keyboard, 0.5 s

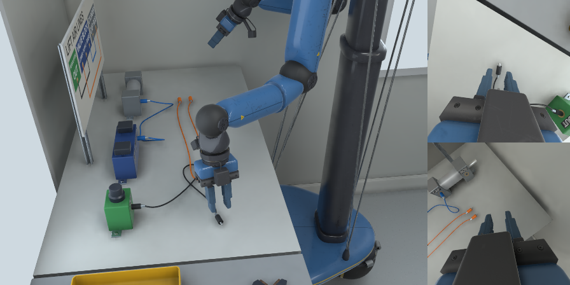R -14 624 1522, -57 79 23, 37 0 93, 30. L -6 750 800, 5 99 -16, -94 -1 -35, 30. Base. Camera 810, -2 58 82, 100 3 0

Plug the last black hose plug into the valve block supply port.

L> a5 f35 w4 q1 l1
